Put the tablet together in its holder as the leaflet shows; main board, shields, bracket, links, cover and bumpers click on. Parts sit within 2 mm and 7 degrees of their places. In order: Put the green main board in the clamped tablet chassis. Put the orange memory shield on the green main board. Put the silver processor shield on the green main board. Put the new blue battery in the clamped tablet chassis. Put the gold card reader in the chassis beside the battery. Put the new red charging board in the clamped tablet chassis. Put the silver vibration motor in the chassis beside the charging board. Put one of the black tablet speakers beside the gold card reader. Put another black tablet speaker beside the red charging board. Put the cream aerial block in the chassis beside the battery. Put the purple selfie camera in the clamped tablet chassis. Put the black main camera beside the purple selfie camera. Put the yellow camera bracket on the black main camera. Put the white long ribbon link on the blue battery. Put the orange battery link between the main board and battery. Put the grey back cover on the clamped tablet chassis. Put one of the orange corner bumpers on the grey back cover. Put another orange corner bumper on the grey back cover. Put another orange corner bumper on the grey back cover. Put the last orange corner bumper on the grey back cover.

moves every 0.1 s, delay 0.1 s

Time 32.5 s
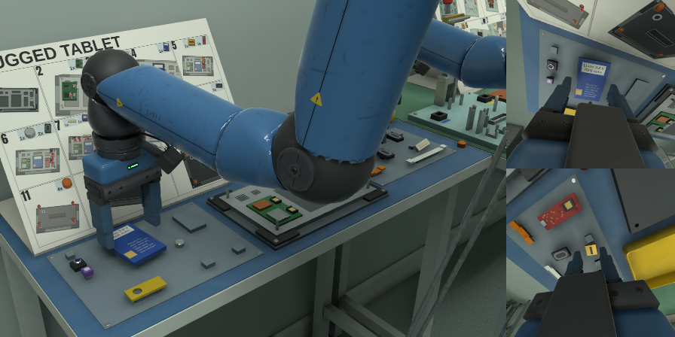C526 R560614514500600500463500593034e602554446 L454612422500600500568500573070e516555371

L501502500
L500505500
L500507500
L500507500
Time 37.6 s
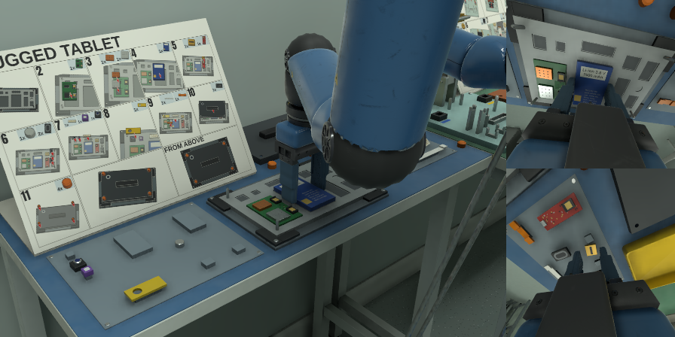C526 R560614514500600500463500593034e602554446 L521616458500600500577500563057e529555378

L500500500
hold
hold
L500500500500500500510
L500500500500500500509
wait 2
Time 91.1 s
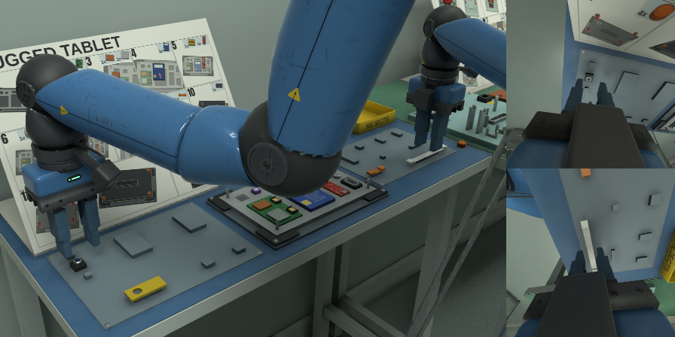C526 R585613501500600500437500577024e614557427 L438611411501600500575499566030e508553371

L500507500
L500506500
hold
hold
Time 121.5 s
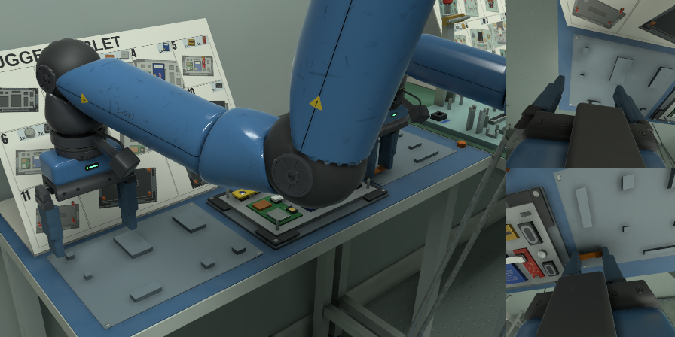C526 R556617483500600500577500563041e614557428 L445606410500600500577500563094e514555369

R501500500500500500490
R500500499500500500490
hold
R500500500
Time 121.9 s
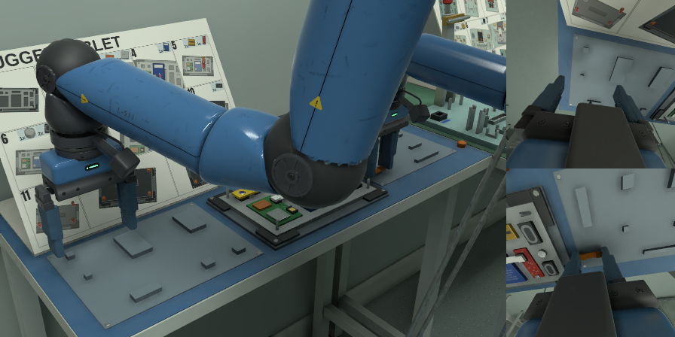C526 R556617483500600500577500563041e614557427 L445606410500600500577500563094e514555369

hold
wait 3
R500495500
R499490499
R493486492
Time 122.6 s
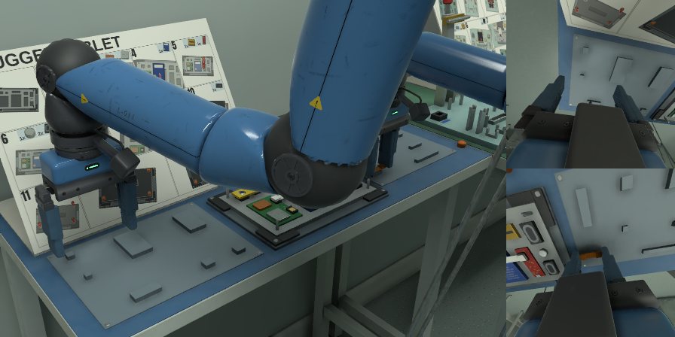C526 R556615483500600500577500563041e614557427 L445606410500600500577500563094e514555369

R484484484
R472487472
R461492462
R456496457
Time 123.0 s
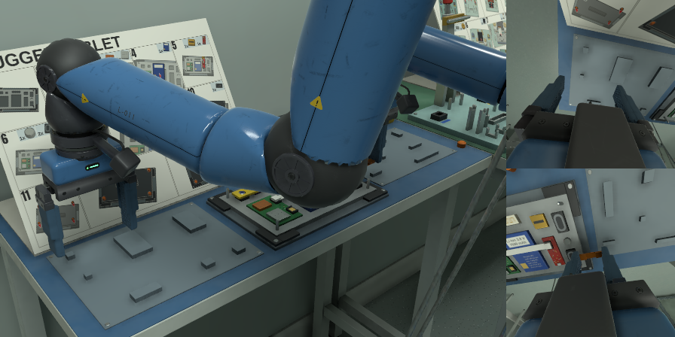C526 R544610471501600501577499563041e612557429 L445606410500600500577500563094e514555369

R455499456
R455500457
R457501458
R465503466
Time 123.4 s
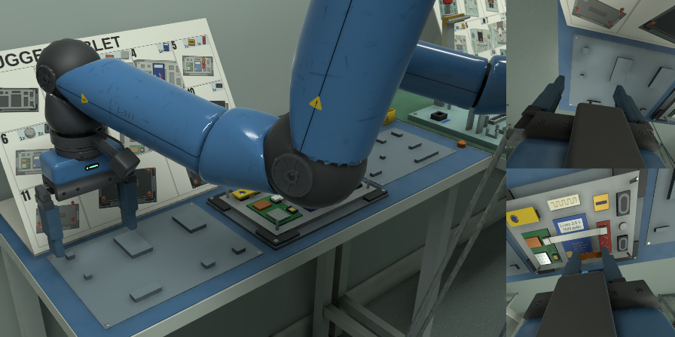C526 R525610453501600501577499563041e601556431 L445606410500600500577500563094e514555369

R475505477
R488505488
R497504496
R500502500
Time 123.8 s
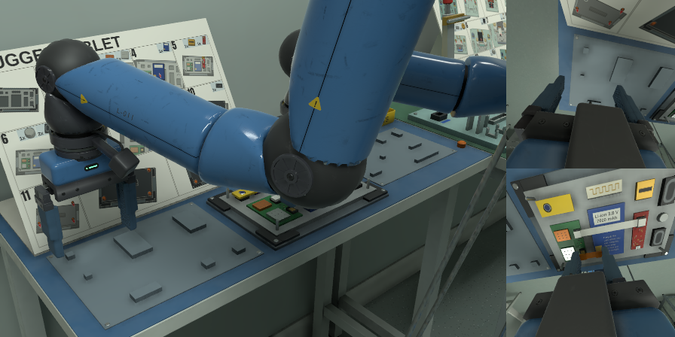C526 R518612446500600500577500563041e596555431 L445606410500600500577500563094e514555369

hold
hold
hold
R499502500
R499503500
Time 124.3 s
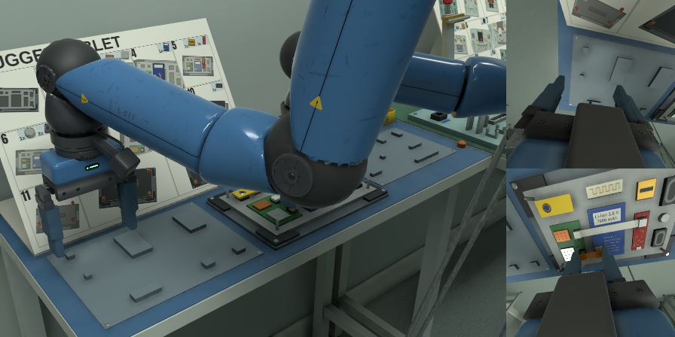C526 R518612446500600500577500563041e596555431 L445606410500600500577500563094e514555369

R500503500
R500503500
R500504500
R500504500
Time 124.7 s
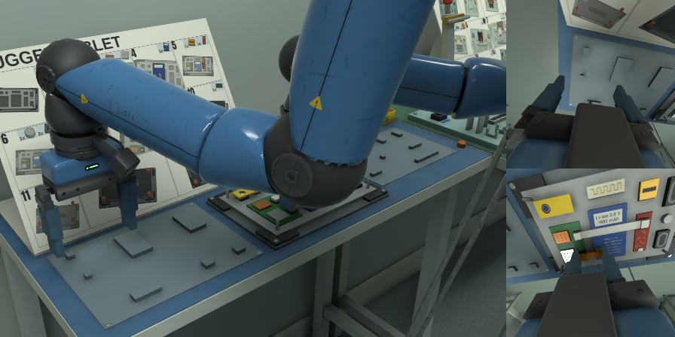C526 R518614446500600500577500563041e596555431 L445606410500600500577500563094e514555369

R500505500
R500507500
R500509500
R500510500
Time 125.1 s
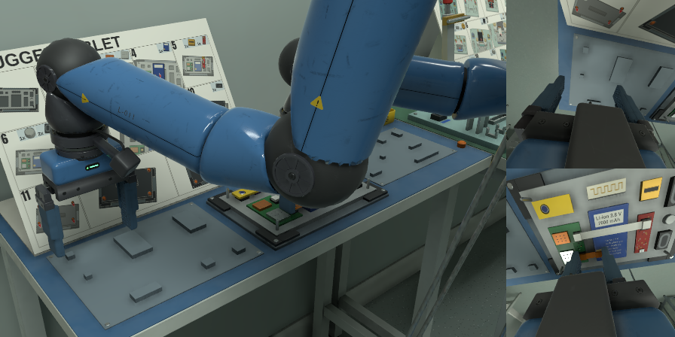C526 R518614446500600500577500563041e596555431 L446606410500600500577500563094e514555369

R500510500
R500510500500500499509
R501506500
R501503500
R500501500
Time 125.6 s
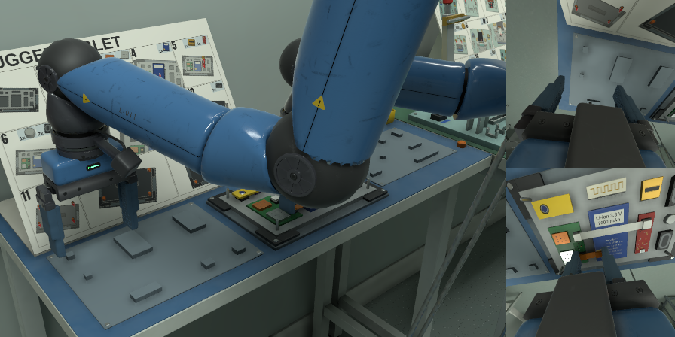C526 R518614446500600500577500563041e596555431 L446606410500600500577500563094e514555369

hold
R500500500
R500499500
hold
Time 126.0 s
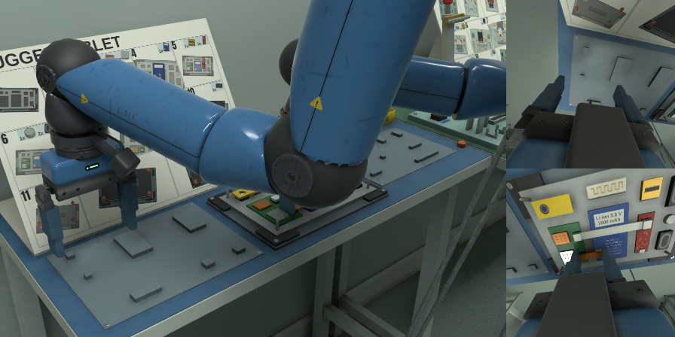C526 R518614446500600500577500563041e596555431 L445606410500600500577500563094e514555369

hold
R500498500
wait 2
R500499500500500500510
R500499500500500500509
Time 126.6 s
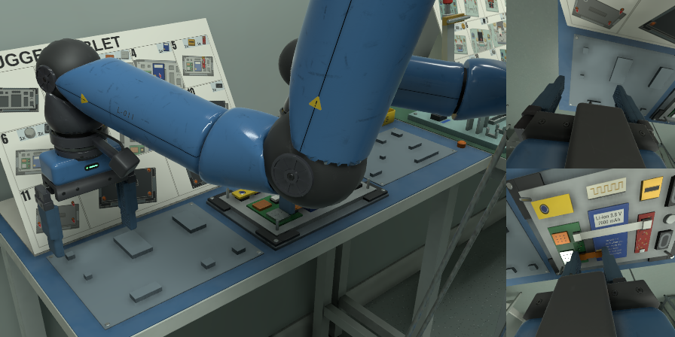C526 R518614446500600499577500563041e596555431 L445606410500600500577500563094e514555369

hold
hold
hold
hold
hold
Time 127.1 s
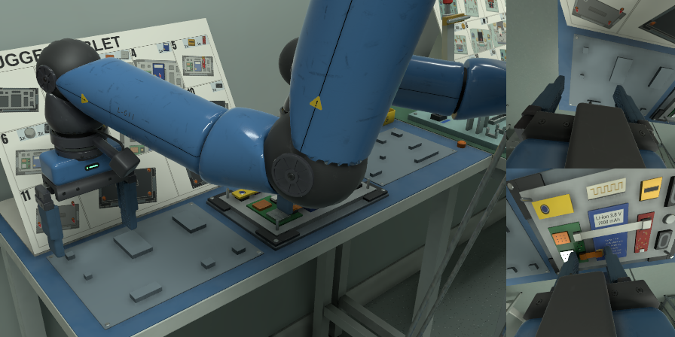C526 R518614446500600500577500563050e596555431 L445606410500600500577500563094e514555369

hold
R500496500
R500492502500501500484
R500490509500506500500
R499490520500512500500
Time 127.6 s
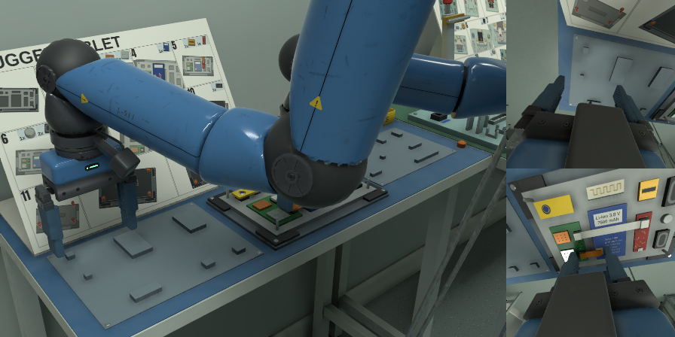C526 R518612447500600500579500562048e596555431 L445606410500600500577500563094e514555369

R497494537500520500500
R496498551501528500500
R496500560501534500500
R496500564500536500500
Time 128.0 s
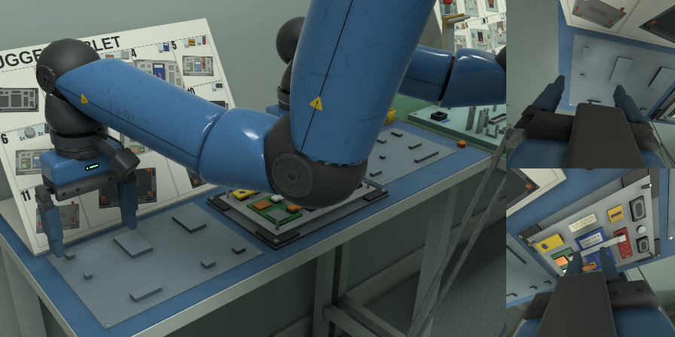C526 R517610465500600500595500531034e590553437 L445606410500600500577500563094e514555369

R496500565500537500500
R496500565501537500500
R496499565501537500500
R496499564501537500500
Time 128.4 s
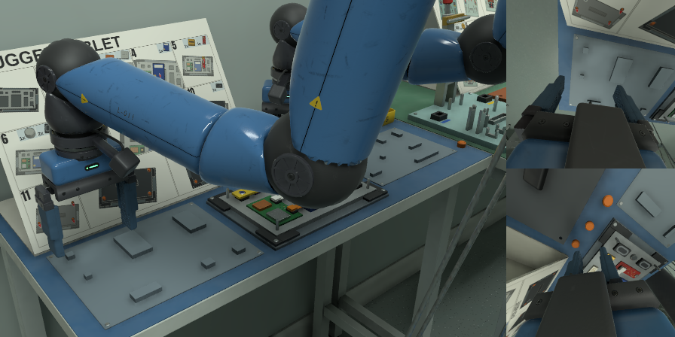C526 R515610494500600499597500475034e580547452 L445606410500600500577500563094e514555369

R496499562501535500500
R496500557501532500500
R497500544501525500500
R497499529501517501500
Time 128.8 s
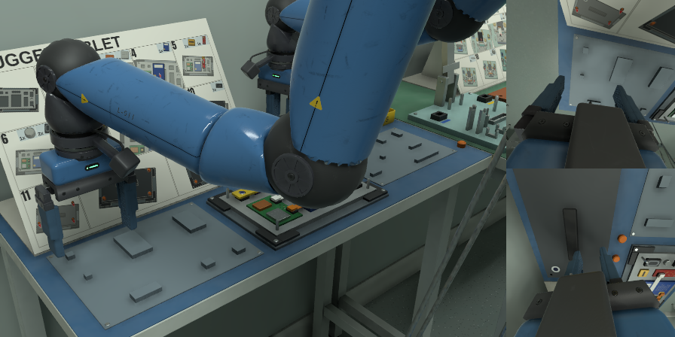C526 R514610520500600499572499430034e570534469 L445606410500600500577500563094e514555369

R498499514501508501500
hold
R500500500
R500500500500500500500
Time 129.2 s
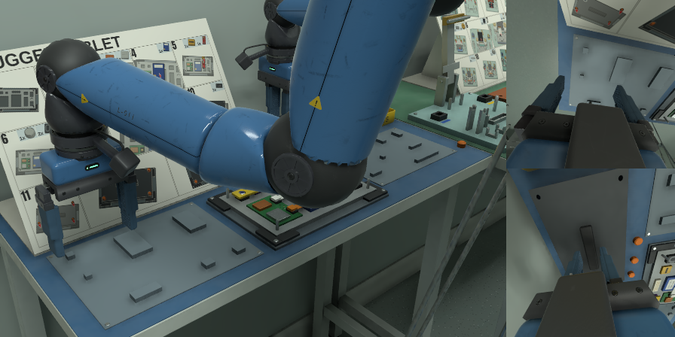C526 R513610526500600500564500423034e569531472 L445606410500600500577500563094e514555369

hold
hold
R500503500
R500506499
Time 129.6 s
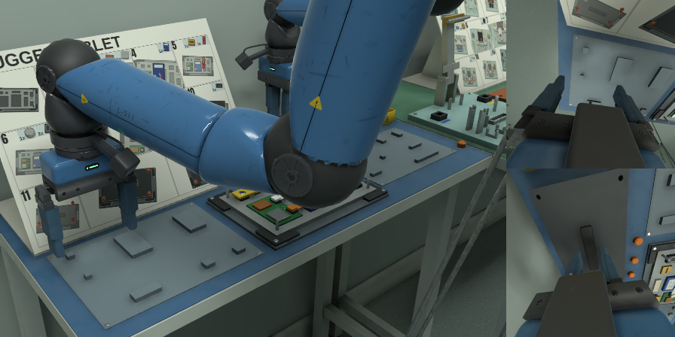C526 R513610526500600500563500423034e569531472 L445606410500600500577500563094e514555369

R500508499
R500509500
R500508500
R500506500
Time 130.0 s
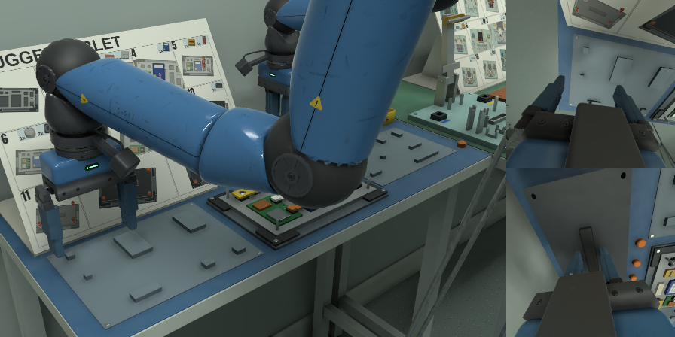C526 R513614526500600500564500423034e567529473 L445606410500600500577500563094e514555369

R500504500
R500502500
R500501500
hold
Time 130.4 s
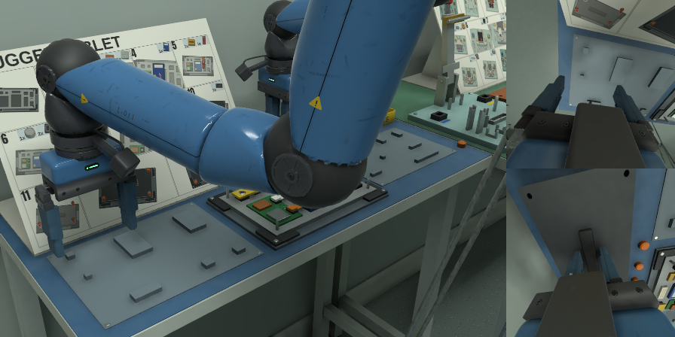C526 R513616526500600500563500423034e567528474 L445606410500600500577500563094e514555369

hold
R500500500500501500466
hold
R501500500500500500500
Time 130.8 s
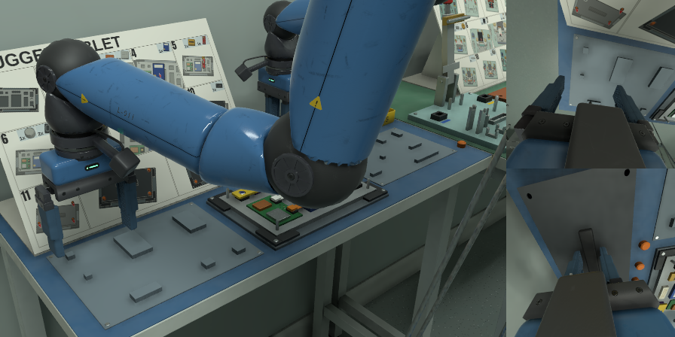C526 R513616526500600500563500422034e566528474 L445606410500600500577500563094e514555369

hold
hold
R500499500
hold
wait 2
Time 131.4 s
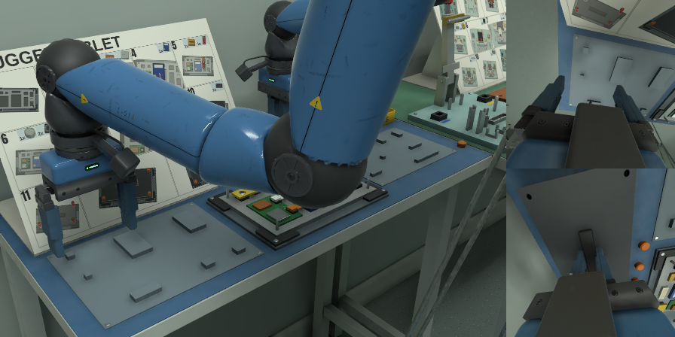C526 R513616526500600500563500422021e567528474 L445606410500600500577500563094e514555369

hold
R499498499
hold
R500499500
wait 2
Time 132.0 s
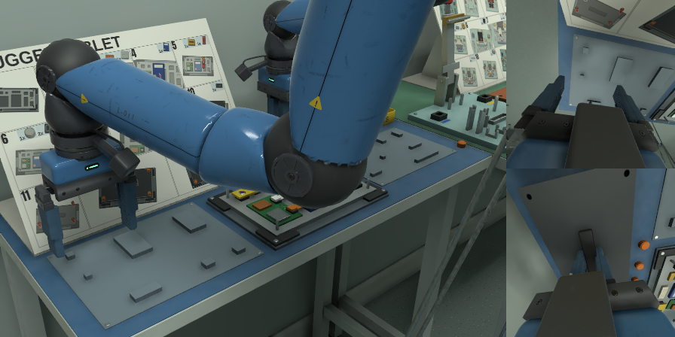C526 R513616526500600500563500422021e567528474 L445606410500600500577500563094e514555369

R500495500
R500489500
R501483499500499500500
R502478497500497500500
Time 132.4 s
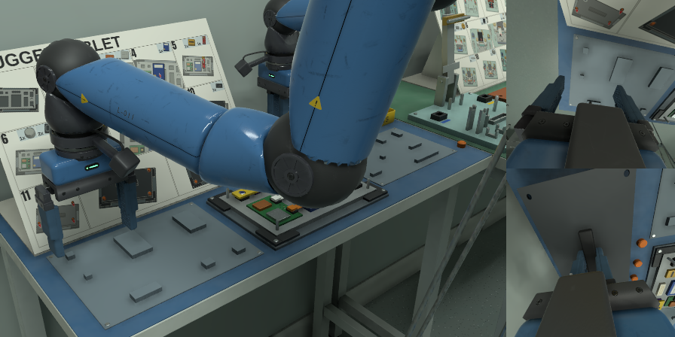C526 R513611526500600500564500423021e568531472 L445606410500600500577500563094e514555369

R507479493500491500500
R511482488500484500500
R518488481500476499500
R524494475500468499500
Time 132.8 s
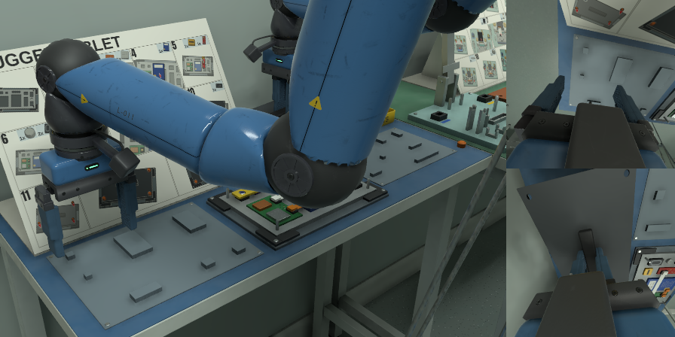C526 R518604521500600500580500440021e575539465 L445606410500600500577500563094e514555369

R529499470500460500500
R531500467499455500500
R533501464499453499500
R533501464500453499500
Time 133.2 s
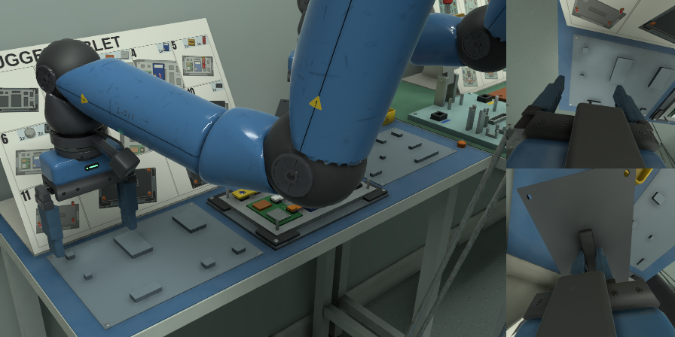C526 R531603506499600500600501502021e589550451 L445606410500600500577500563094e514555369

R532501463500453499500
R531500462500452499500
R526500460500452499500
R518501457499453499500
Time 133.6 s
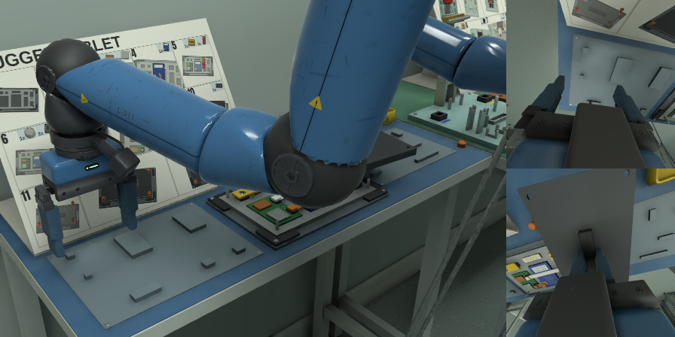C526 R544603489500600501573500569021e604556436 L445606410500600500577500563094e514555369

R499501458499453500500
R481500461499452500500
R468500466500453499500
R461500471500454500500
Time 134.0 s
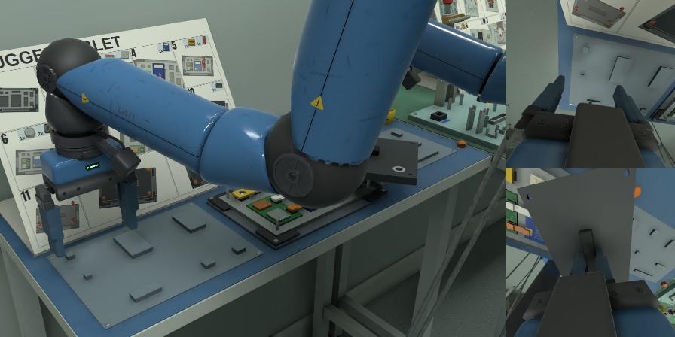C526 R538603472500600501508499600021e606557432 L445606410500600500577500563094e514555369

R461500475499456500500
R465499479499460500500
R472499483500467501500
R479500486500475501500
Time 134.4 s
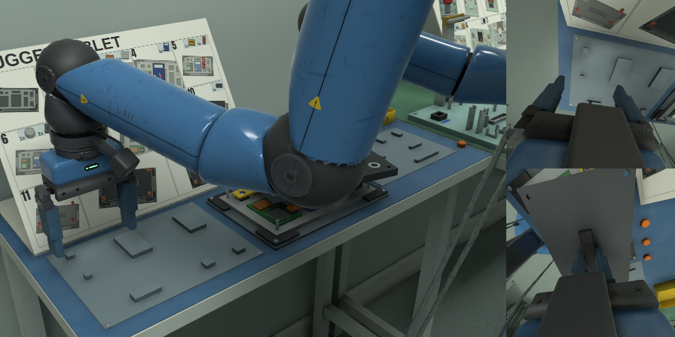C526 R523604463500600500450500586021e597555434 L445606410500600500577500563094e514555369

R487503491500485500500
R492505496500492500500
R497505498
R499504499
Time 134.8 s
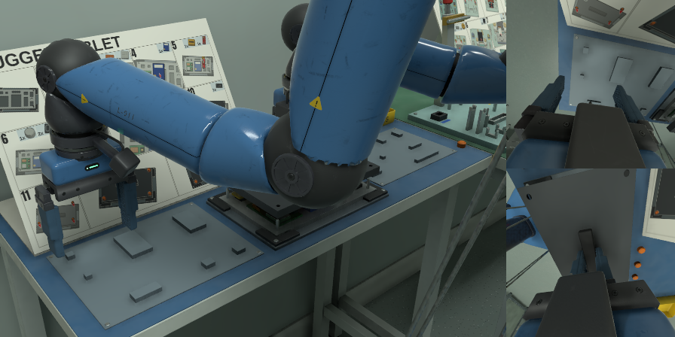C526 R519605460500600500437500577021e594555434 L445606410500600500577500563094e514555369

hold
hold
hold
R500500501499500500500
hold
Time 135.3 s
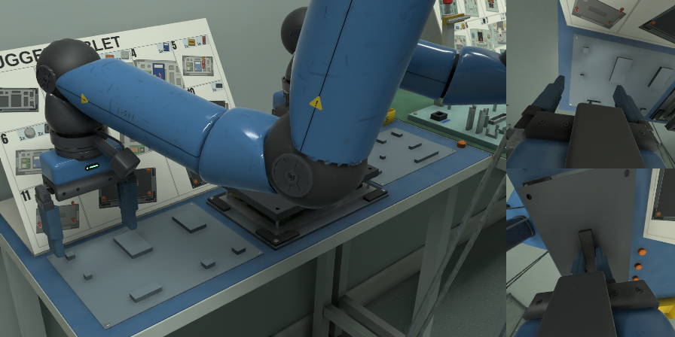C526 R519606460500600500437500578021e594555434 L445606410500600500577500563094e514555369

R500500500
hold
hold
hold
R501501500
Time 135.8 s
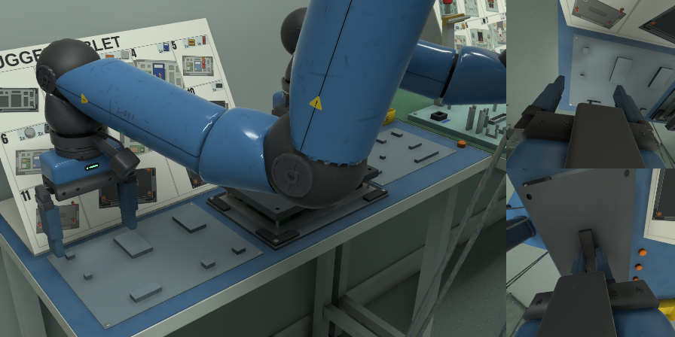C526 R519607460500600500437500578021e594555434 L445606410500600500577500563094e514555369

R501502500
R500502500
R500503500
R500503500
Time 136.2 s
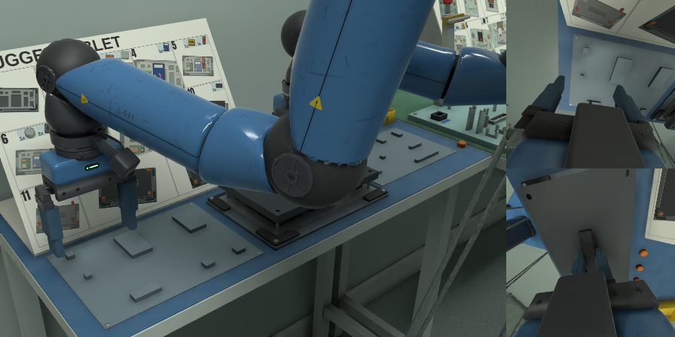C526 R519608460500600499437500578021e594555434 L445606410500600500577500563094e514555369

R500503500
R500504500
R500505500
R500505500
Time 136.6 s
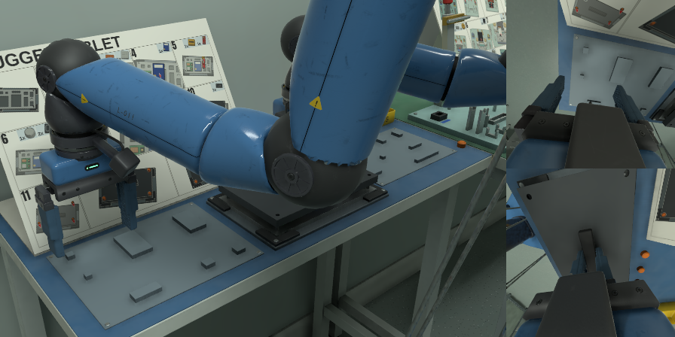C526 R519610460500600499437501578021e594555434 L445606410500600500577500563094e514555369

R500504500
R501504499
R501504499
R500506500
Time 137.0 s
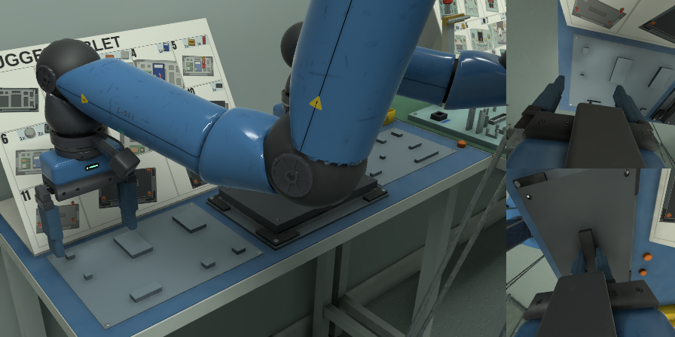C526 R519612460500600500437500578021e594555434 L445606410500600500577500563094e514555369

R500508500
R501511500499500500500
R501513500
R501513500
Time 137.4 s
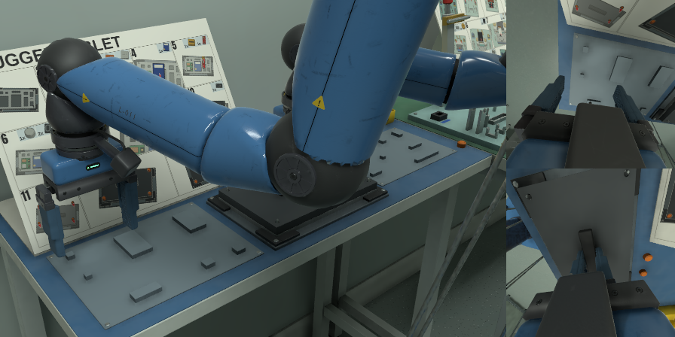C526 R519612460500600500437500578021e594555434 L446606409500600500577500563094e514555369

R500512500499500500509
R501507500
R501502500
R500501500
R500500500
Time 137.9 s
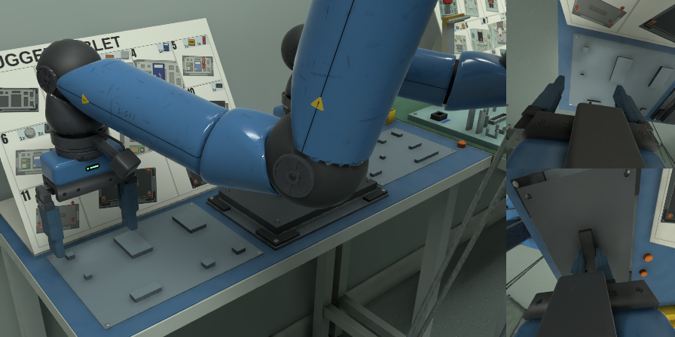C526 R519613460500600499437500578022e594555434 L445606410500600500577500563094e514555369

R500499500
R500498500
hold
R500497500
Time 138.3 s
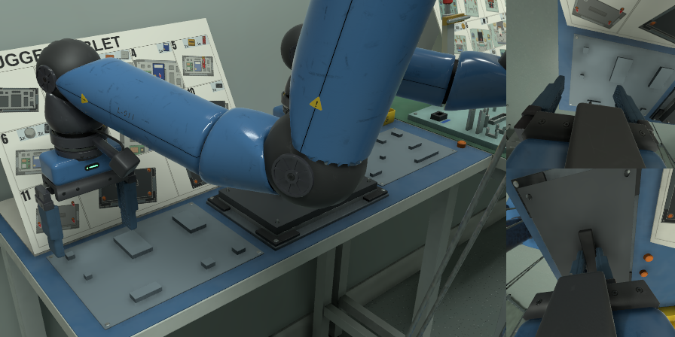C526 R519613460500600499437501578022e594555434 L445606410500600500577500563094e514555369

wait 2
R500498500500500500510
R500498500500500500509
hold
R500499500
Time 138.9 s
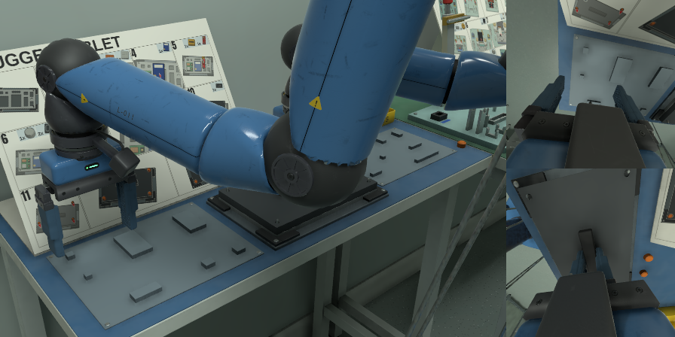C526 R519612460500600499437501578031e594555434 L445606410500600500577500563094e514555369

hold
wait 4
R501500500
hold
hold
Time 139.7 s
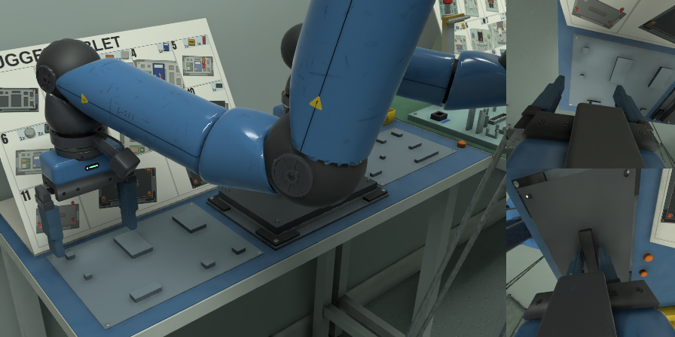C526 R519612460500600499437501578031e594555434 L445606410500600500577500563094e514555369

hold
R500500500500500500469
hold
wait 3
R500500500
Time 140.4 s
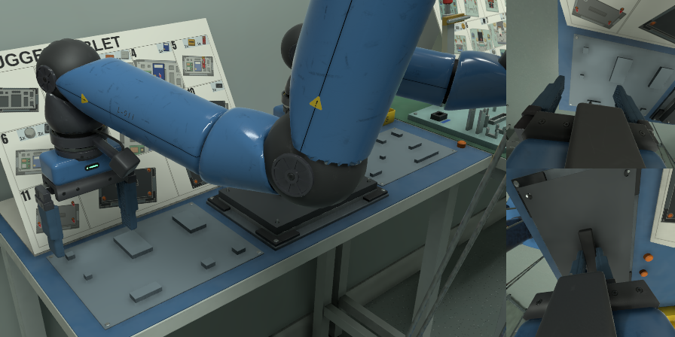C526 R519612460500600499437501578021e594555434 L445606410500600500577500563094e514555369

hold
R500498500
R500497500
R500496500
R500495500
R500493500
